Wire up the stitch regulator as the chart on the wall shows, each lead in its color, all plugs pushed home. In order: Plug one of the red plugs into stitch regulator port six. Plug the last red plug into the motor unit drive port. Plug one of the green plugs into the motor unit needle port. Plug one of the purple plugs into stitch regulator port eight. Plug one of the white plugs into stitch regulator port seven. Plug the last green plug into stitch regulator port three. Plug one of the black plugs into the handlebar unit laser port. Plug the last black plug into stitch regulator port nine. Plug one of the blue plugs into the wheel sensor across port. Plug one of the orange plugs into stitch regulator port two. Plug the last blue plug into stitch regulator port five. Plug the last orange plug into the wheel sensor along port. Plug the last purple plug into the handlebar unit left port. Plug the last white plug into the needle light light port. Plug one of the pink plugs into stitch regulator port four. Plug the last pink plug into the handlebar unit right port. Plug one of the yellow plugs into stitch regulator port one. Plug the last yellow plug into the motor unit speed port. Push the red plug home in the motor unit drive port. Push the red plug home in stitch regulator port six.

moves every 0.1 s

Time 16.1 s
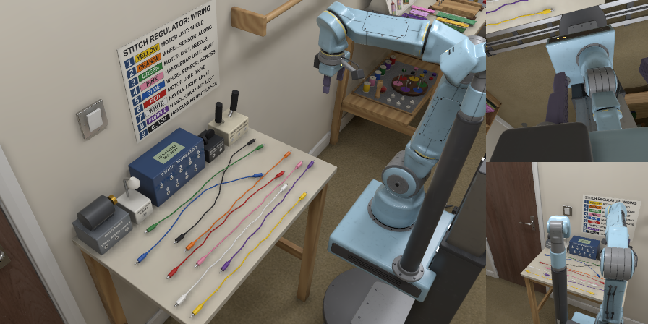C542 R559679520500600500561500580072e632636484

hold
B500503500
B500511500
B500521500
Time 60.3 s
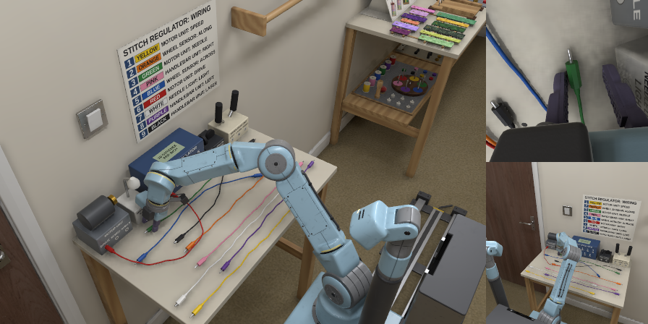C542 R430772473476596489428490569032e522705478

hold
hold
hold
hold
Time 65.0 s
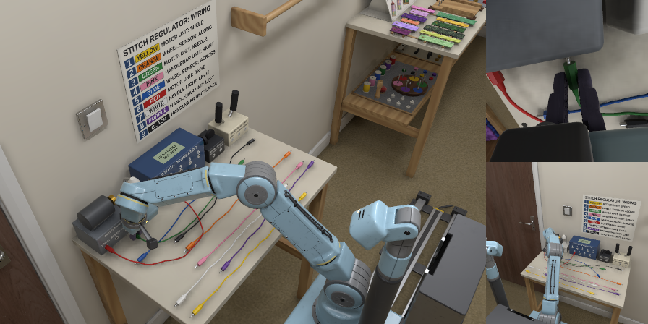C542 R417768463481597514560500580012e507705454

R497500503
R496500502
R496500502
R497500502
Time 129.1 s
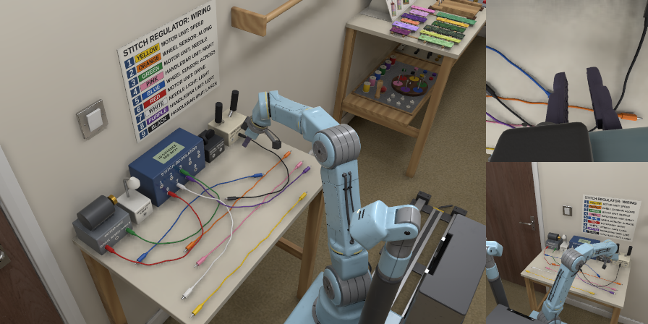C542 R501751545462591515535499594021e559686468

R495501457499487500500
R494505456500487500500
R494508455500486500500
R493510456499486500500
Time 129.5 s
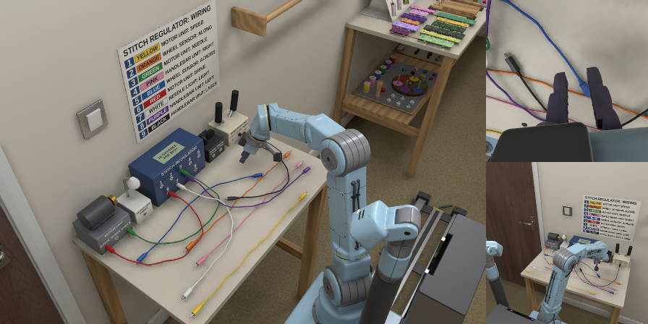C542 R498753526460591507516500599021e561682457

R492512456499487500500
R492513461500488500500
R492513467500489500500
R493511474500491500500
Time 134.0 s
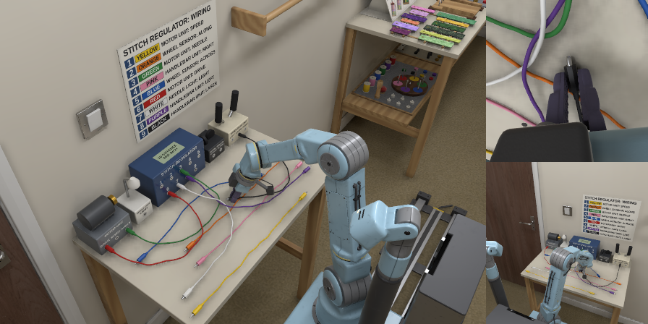C542 R490772502460591496490500600012e559682455

hold
R499496500
R499491500500501500500
R498485502500503500500
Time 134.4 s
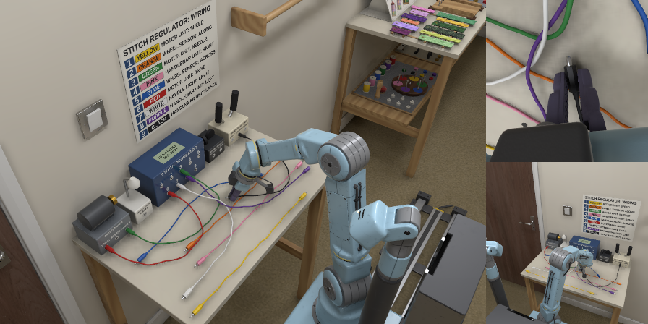C542 R490769502460591497491500600012e559682454

R497482504500505500500
R496486506499508500500
R494491509500512500500
R492494511500515500500
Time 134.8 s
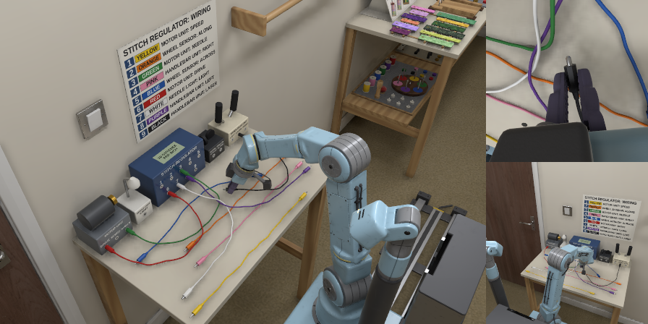C542 R488764506459591502506500600012e559681452

R491495512500517500500
R490497513500517500500
R489499513501517500500
R488500514500517500500
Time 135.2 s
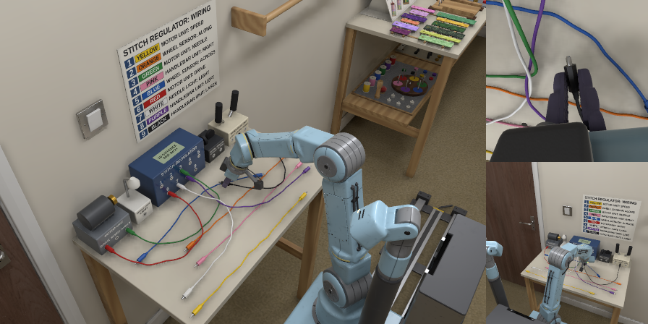C542 R483763511462591513532500595012e557682453

R486501514500517501500
R483504515501518501500
R480506515501517501500
R476508518501513501500
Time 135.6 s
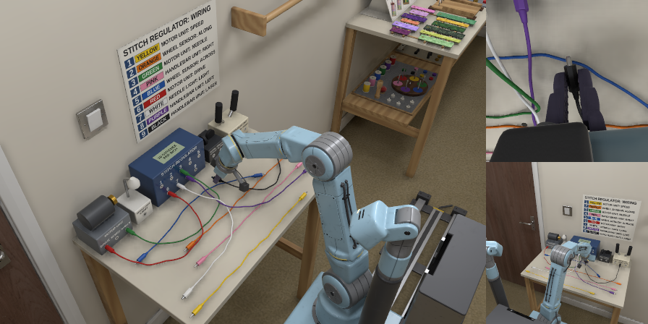C542 R475764518465591523555500584012e550684456

R475508520501509502500
R477506518501506502500
R482504514
R486503511
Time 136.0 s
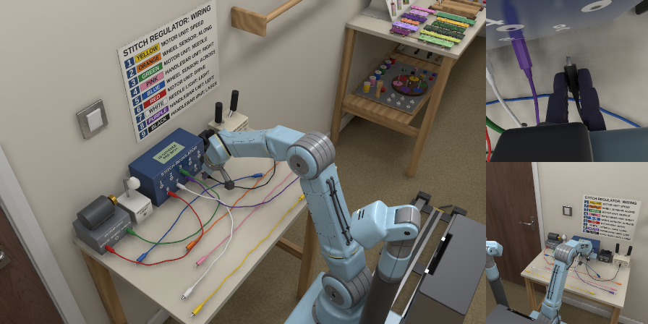C542 R466767526465590526560500580012e541688463

R491501507
R495499503
R498500501
hold
hold
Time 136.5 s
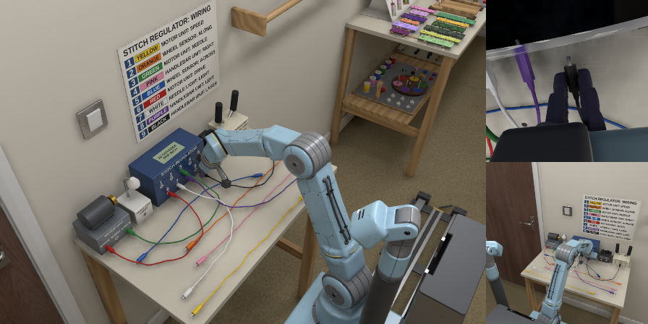C542 R464767527465590526560500580012e539690464

hold
R499499501
R498499502
R497499502
R497499502
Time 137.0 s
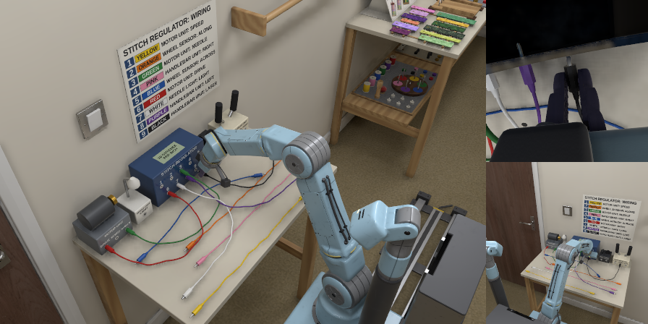C542 R464767528465590526560500580012e539690465

R497499502
R497499503
R497499503
R497500503
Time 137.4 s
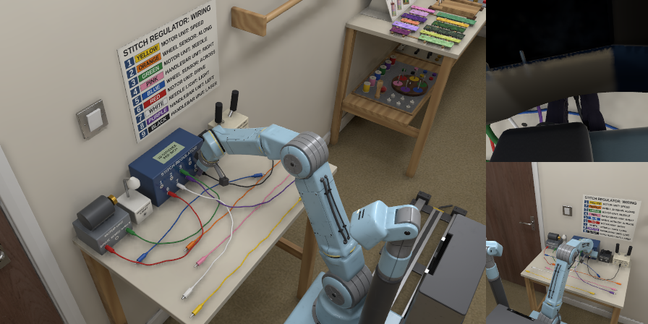C542 R462766529465590526560500580012e538691466

R496500502
R496499504
R496499504
R496499504
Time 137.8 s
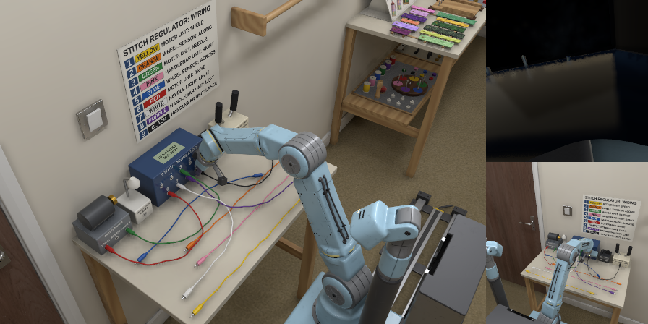C542 R461767530465590525560501580012e537692467

R495499504
R494499505
hold
hold
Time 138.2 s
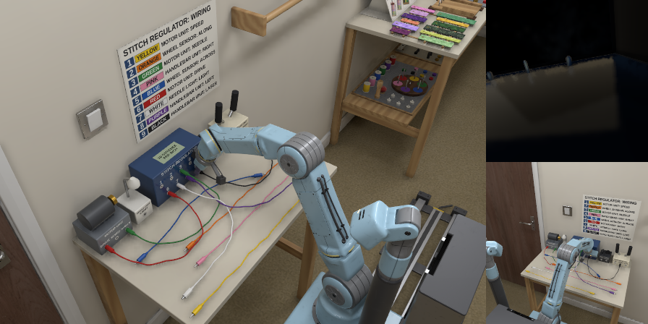C542 R460767530466590525560501580012e536692467

hold
R498499502
R499500501
R500500501
R501500500501500501500
hold
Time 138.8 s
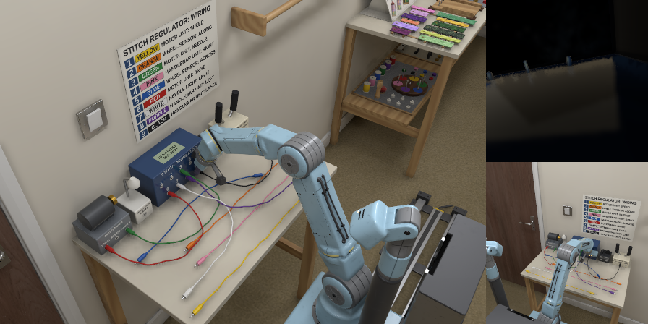C542 R460767530465590526560500580012e536692467

hold
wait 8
R501499500500500500515
R500499499500500500506
hold
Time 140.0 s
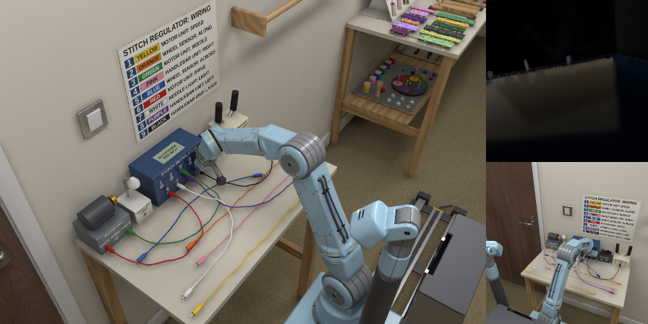C542 R460766530464590526560500580022e536692467

hold
hold
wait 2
R501497499
R504492497
